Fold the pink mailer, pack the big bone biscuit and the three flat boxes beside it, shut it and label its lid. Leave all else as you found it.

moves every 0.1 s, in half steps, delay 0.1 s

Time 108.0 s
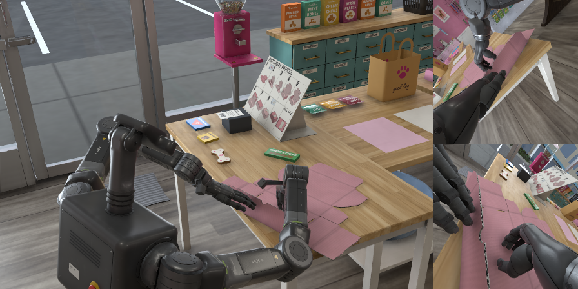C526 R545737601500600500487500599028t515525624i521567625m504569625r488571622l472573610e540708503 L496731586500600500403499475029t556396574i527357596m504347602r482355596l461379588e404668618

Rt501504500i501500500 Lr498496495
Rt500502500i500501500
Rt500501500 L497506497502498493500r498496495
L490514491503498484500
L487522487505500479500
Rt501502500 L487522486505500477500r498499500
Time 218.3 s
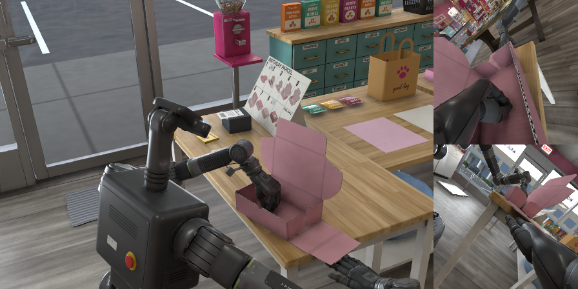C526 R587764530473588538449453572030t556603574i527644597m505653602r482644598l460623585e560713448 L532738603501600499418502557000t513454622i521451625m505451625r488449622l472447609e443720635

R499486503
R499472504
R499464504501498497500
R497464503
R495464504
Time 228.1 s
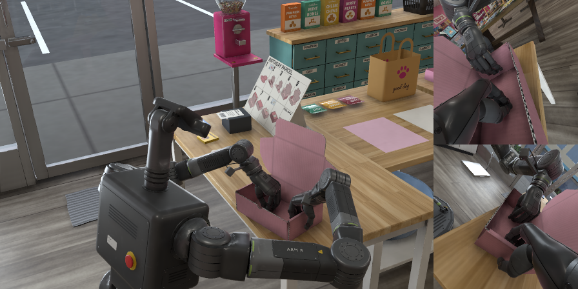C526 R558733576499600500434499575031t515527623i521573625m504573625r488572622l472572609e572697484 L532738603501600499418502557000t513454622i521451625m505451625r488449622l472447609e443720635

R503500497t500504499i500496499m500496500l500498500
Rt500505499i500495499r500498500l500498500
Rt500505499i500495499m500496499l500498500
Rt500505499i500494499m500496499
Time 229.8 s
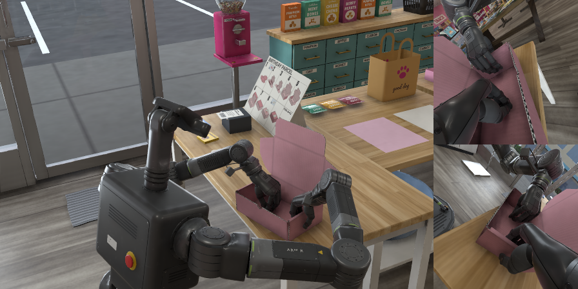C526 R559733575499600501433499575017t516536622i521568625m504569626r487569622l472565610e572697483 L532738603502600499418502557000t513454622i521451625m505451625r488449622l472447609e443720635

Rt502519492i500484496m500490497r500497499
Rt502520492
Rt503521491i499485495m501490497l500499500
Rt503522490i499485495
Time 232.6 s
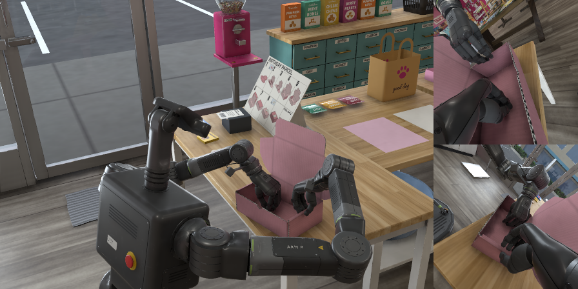C526 R560719574500600501434499575013t516537622i522565624m504565624r488567621l473567609e573690484 L532738603501600499418502557000t512453622i521452625m503451624r488449622l472447609e443720635

R512480485504500505500t499492501i499501500
R528486469506502506500i499500500
R541490458506502506500t500498501
R551492453506502506500
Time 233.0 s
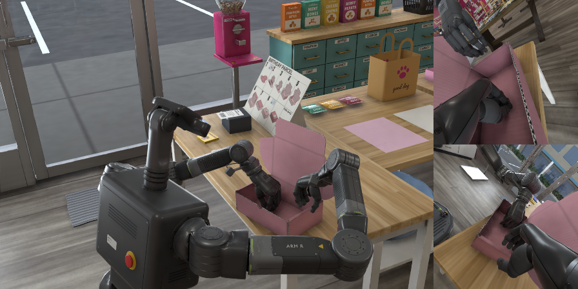C526 R562714571497600503434496575030t515525624i521570625m504570625r488570621l473572609e573689481 L532738603501600499418502557000t512453622i521452625m503451624r488449622l472447609e443720634

R556494453508502506500r500501500
R556498460508502506500
R554502467506502506500e497502473
R557506474506502506500
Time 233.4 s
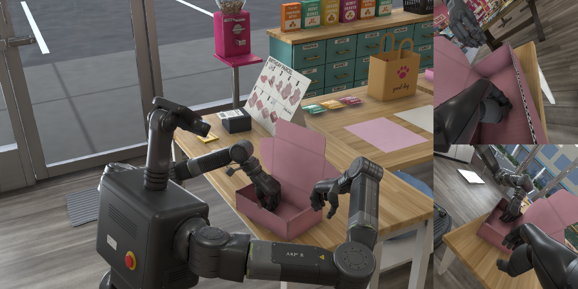C526 R574713562493599509436488576031t515524624i521570625m504570625r488571621l473572609e572691473 L532738603501600499418502557000t512453622i521452625m503451624r488449622l472447609e443720634

R563508480506502506500
R563510491508502506500t500499500
R557510499508502506500
R552508510506502504500
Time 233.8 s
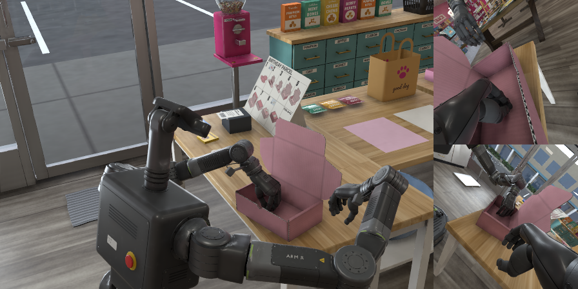C526 R586715558488598515437481576031t515524625i521570625m504570625r488571621l473572609e572692472 L532738603501600499418502557000t512453622i521452625m503451624r488449622l472447609e443720635

R549506519503500503500
R546504530503502503500
R542504536503502503500
R537508540503502501500
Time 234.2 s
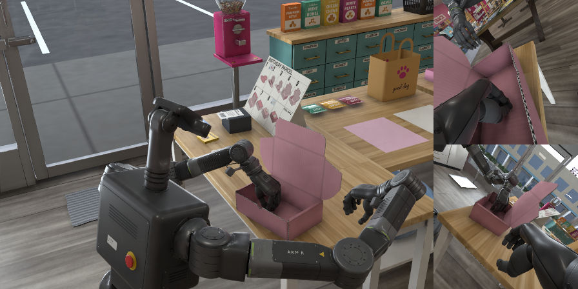C526 R597716562484597519439476575032t515523625i521570625m504570625r488571621l473572609e573692481 L532738603501600499418502557000t512453622i521452625m503451624r488449622l472447609e443720635

R533506541502502499500
R526504538502502499500
R517502532
R508500518502500499500
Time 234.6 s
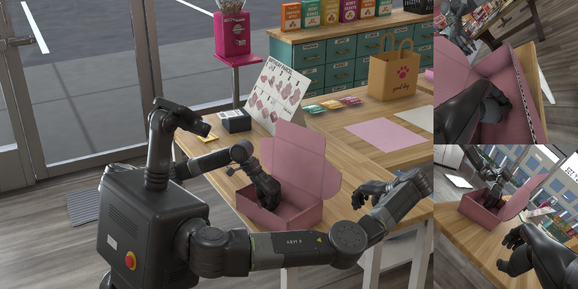C526 R605718570483596521440473576032t515523625i521570625m504570625r488571621l473572609e571689498 L532738603501600499418502557000t512453622i521452625m503451624r488449622l472447609e443720635

hold
hold
hold
hold
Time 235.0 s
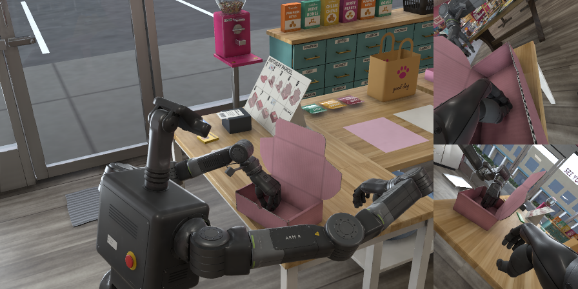C526 R605718572483596522440473575032t515523625i521570625m504570625r488571621l473572609e571689500 L532738603501600499418502557000t512453622i521452625m503451624r488449622l472447609e443720635

Rt504502500i500504501m500501501
Rt527514498i501519500m500514504r499505501l499501500
Rt547535486i503548491m500539503r498522502l496509500
Rt548553469i505559480m500568487r496552493l493523496
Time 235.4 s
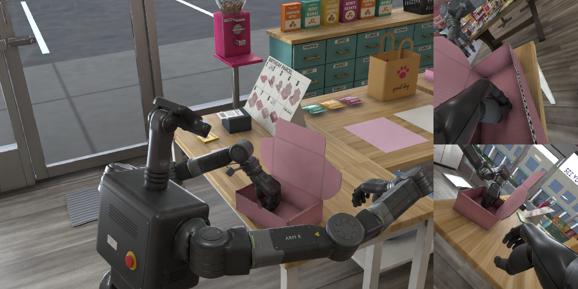C526 R605718572483596521440473575035t531530625i521582626m504577628r487574622l472573609e571689500 L532738603501600499418502557000t512453622i521452625m503451624r488449622l472447609e443720635

Rt523561457i505550474m501565476r496564478l490538485
Rt496550461i503526481m501543475r497546479l491538479
Rt486529478i501511489l494527481
Ri500505494m500507493r499509491
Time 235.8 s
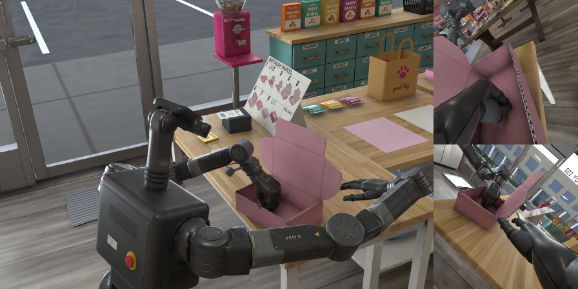C526 R605718572483596521440473575033t565596579i526639601m504649606r483639604l461615593e571689500 L532738603501600499418502557000t512453622i521452625m503451624r488449622l472447609e443720635

Rt493504498i500503497l499505495
R497498497500498500500t496502500
R492498490500492500500
R480496479500490500500t500501499
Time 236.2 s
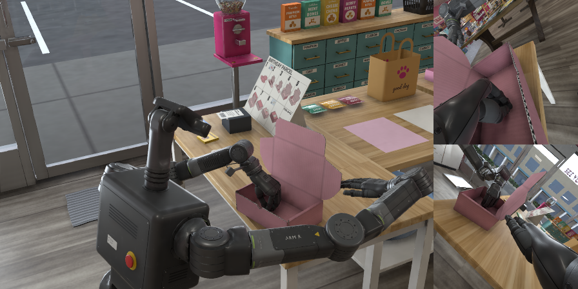C526 R605718571483596521439473575030t556603575i527643597m504654602r482645597l460623585e571689499 L532738603501600499418502557000t512453622i521452625m503451624r488449622l472447609e443720635

R466494469e509512435
R460496463t501500499
R458500464498502501500t499500500
R459502472499506503500t500499500
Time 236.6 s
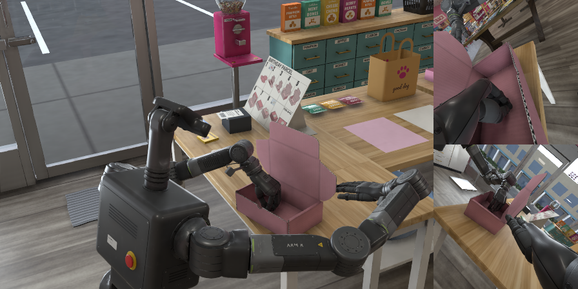C526 R599717565483596521437473573030t556604574i525643597m504654602r482645597l460623585e573691489 L532738603501600499418502557000t512453622i521452625m503451624r488449622l472447609e443720635

R461500480501508502500t499500500i502500500
R461498486500510500500i503501499
R457496492500512500500i505501499
R452494495502516499500i505502498
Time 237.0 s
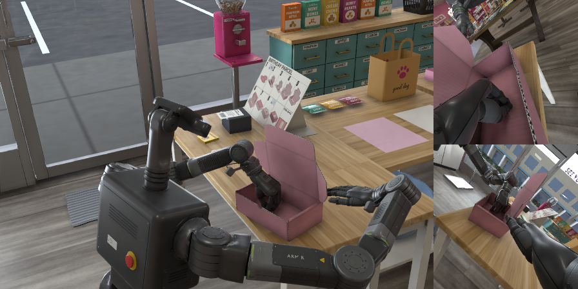C526 R591718560484596521442474577029t555604574i524642598m504654602r482645597l460623585e572694475 L532738603501600499418502557000t512453622i521452625m503451624r488449622l472447609e443720635

R450494496502518499500i506502498
R448490497500518500500i505502497
R448490501500518500500i505502497
R448490508500516500500e491490463
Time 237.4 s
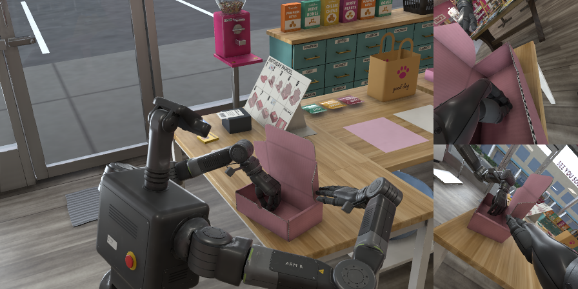C526 R581716559487596523454473585029t555604574i527642598m504654602r482645597l460623585e570695464 L532738603501600499418502557000t512453622i521452625m503451624r488449622l472447609e443720635

R452494514500516500500
R458494521500518500500i500501499
R464496525500518500500i497499501
R469496526502516499500m504502498
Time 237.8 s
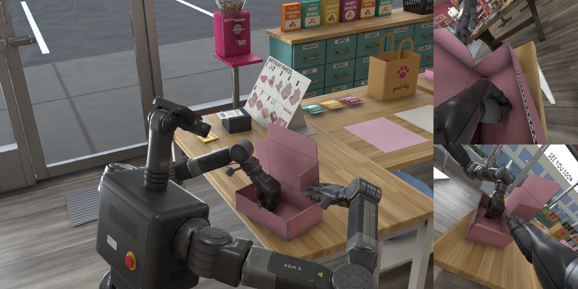C526 R573715562490596525466473590030t555604574i530645595m502652603r482645597l460623585e569693458 L532738603501600499418502557000t512453622i521452625m503451624r488449622l472447609e443720635

R473498526500514500500m504502497
R480498522499510498500i499500500m504502497
hold
hold
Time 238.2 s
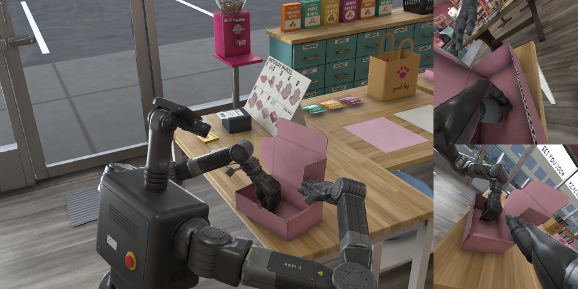C526 R568715566493596526475473593029t555604574i527643597m505653602r482645597l460623585e569693458 L532738603501600499418502557000t512453622i521452625m503451624r488449622l472447609e443720635

hold
R498500505500502500500
R495500510m501501499
R494500508498502501500
R499500503
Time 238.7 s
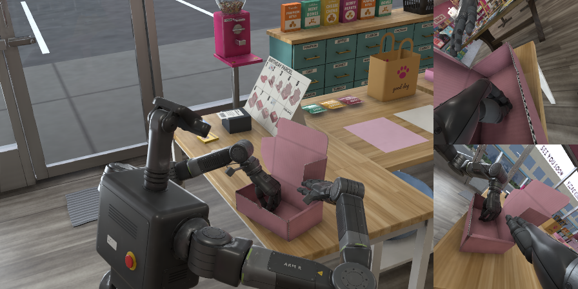C526 R568715567493596527476472593029t555604574i527643597m506653602r482645597l460623585e569693458 L532738603501600499418502557000t512453622i521452625m503451624r488449622l472447609e443720635

R509500489499492498500m500501499
R519500476499484498500m500501499
R527500474500480500500m499501499
R530500477498480501500
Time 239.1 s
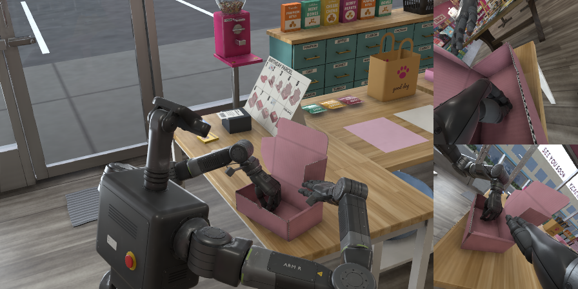C526 R569715565492596526471472592030t555604574i527643597m506653602r482645597l460623585e569693457 L532738603501600499418502557000t512453622i521452625m503451624r488449622l472447609e443720635

R533500480498480501500m499501499
R535502479498482501500
R533502474499488498500m499500500e502496499
R529500467499494498500m500499501
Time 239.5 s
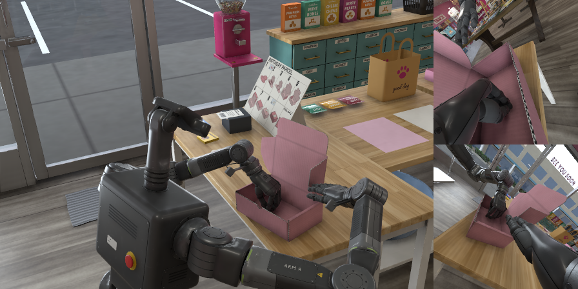C526 R576715560488596525459472587030t555604574i527643597m505654601r482645597l460623585e569695459 L532738603501600499418502557000t512453622i521452625m503451624r488449622l472447609e443720635

R524498464
R514496468498498501500
R507498478
R502498493
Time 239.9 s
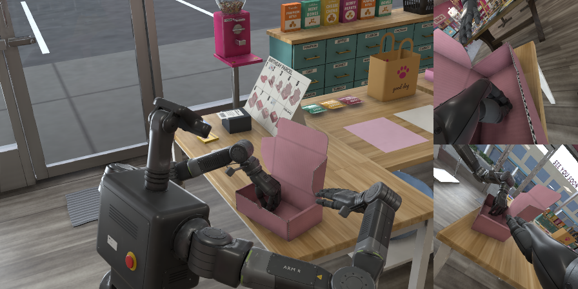C526 R582715553488596524456473585030t555604574i527643597m505654602r482645597l460623585e568694455 L532738603501600499418502557000t512453622i521452625m503451624r488449622l472447609e443720635

hold
hold
hold
R499496492500502500500 L495502504
R501494478497502499500 L494478502
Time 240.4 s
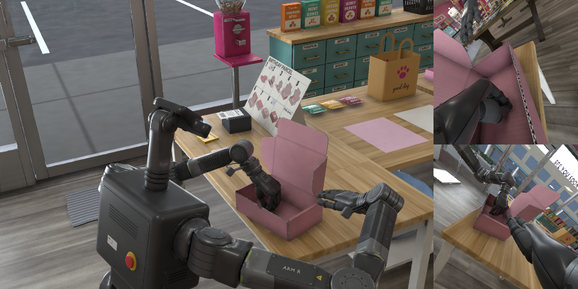C526 R582715552487596524455473585030t555604574i527643597m505653602r482645597l460623585e568694455 L532738603501600499418502557000t512453622i521452625m503451624r488449622l472447609e443720635

R503488465497504499500 L494442502
R503484454497504497500 L495414498
R504484450497504497500 L496414499
R503486453496504499500 L496428501500498500500t506476487i498516492m501507496
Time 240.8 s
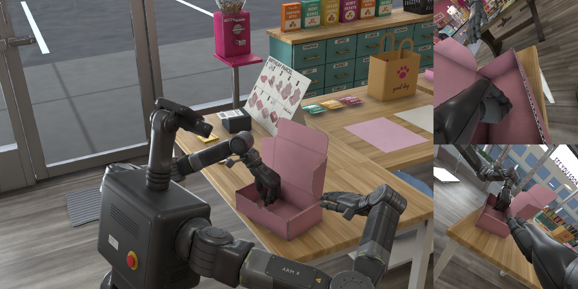C526 R583714545489597523457475587030t555604574i527643597m505653602r482645597l460623585e566692449 L531728603500600500418500557000t513452622i521451625m503451625r488449622l472447609e446715636

R504486456496504499500 L496444506500496500500t504493498i500500499m500493501r499487503l497489502
R506486456496504499500 L493454509500494500500t501531506i502469504m499467504r499467505l496471502
R505484454497504499500 L478464516500486500500t499551504i502452502m499453503r499455501l499455495
R505486452496504499500 L464470523500480500500t501553502i500452499m501457500r501458497
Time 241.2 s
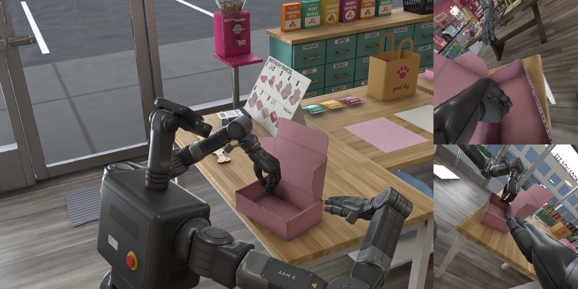C526 R585711535491597520460478589030t555604574i527643597m505653602r482645597l460623585e563690442 L531716604500600500416500555000t513454623i522444626m503441627r487436625l469436611e449708638

R505486452495504498500 L446476533500476500500t502537496i498470495
R506486456495504498500 L434480542500474500500m502486497r501488497l503492496
R507486458497504499500 L425482547500474500500l502495498
R506488462497504499500 L423486546498476501500
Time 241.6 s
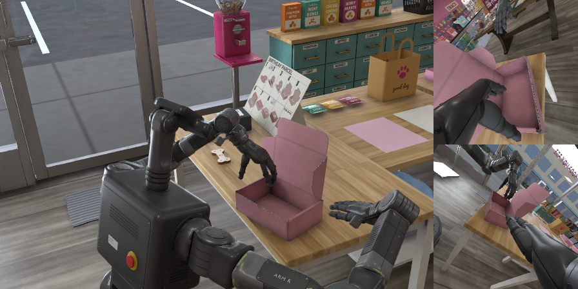C526 R587708525492598518462481590030t555604574i527643597m505653602r482645597l460623585e559688436 L521710611501600500408500540096t515509624i522398625m504398627r487394622l471400604e439707642

R505490466497504499500 L425490545498476501500l500498499
R502492476497502499500 L430494543500476500500i500497499
R500496487 L433496540501476502500
R499498496 L435498539501478502500
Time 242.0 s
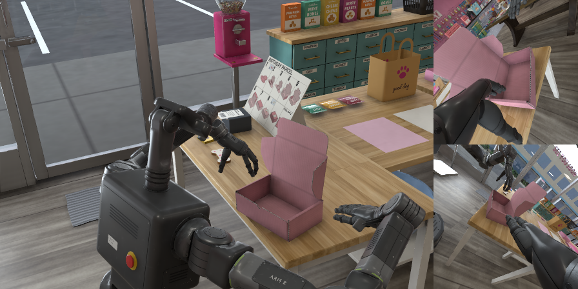C526 R588706518494598517464482592030t555604574i527643597m505653602r482645597l460623585e557686432 L506708620501600500403501523096t515512623i521397625m504394626r487393622l472397603e422706645

L435498539500478500500e419484498
L435496537500478500500
L434496535500478500500
L437498537498478501500
